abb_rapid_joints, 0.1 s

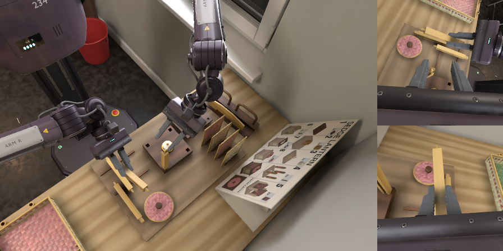R joints 53 29 -84 113 -28 -89 -84, 506 -18 143, 81 -8 -58, 10 -95 28, 17. L joints 110 48 -119 94 -39 40 -103, 539 112 246, -2 -68 -73, -95 -21 22, 38. Torso joints 743. Base. Camera 786 -74 943, -31 34 -89, 64 76 7
T_ROB_R: MoveAbsJ [52.9,28.6,-84.1,112.8,-28.1,-88.6,-83.8], vmax, fine, tool0;
T_ROB_R: g_MoveTo 17.1;
T_ROB_L: MoveAbsJ [109.7,48.4,-118.7,93.5,-39.0,40.4,-102.7], vmax, fine, tool0;
T_ROB_L: g_MoveTo 38.4;
Set_torso [743.1];
Set_base [0.0,0.0,0.0];

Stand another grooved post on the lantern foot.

T_ROB_R: MoveAbsJ [61.7,28.7,-89.1,111.9,-30.8,-89.3,-83.9], vmax, fine, tool0;
T_ROB_R: g_MoveTo 0.1;
T_ROB_L: MoveAbsJ [110.7,45.9,-115.6,91.4,-43.1,42.3,-93.2], vmax, fine, tool0;
